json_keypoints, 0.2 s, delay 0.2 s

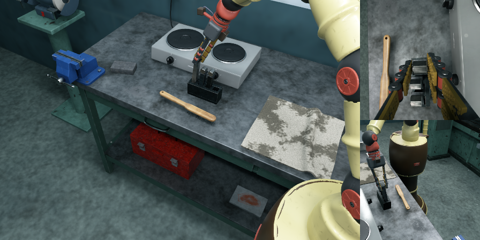R 656 -464 171, 39 10 -92, 0 -99 -11, 27. Camera 215 421 850, 35 -59 -72, -86 -51 0
{"arm": {"points": [610.1, -476.2, 281.4, 656.5, -441.0, 173.9, 656.4, -487.6, 168.9]}}

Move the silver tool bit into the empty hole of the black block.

{"arm": {"points": [609.1, -472.4, 264.9, 655.6, -445.6, 156.5, 655.6, -475.4, 153.3]}}
